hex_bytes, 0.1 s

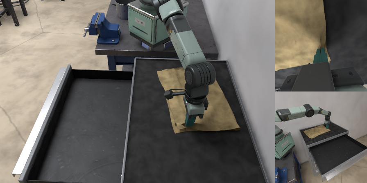R 189 714 595, 0 100 0, 6 0 -100, 2. Camera 850, 0 68 73, 100 0 0

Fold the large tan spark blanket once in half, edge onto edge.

7F87FC848800800800FFF
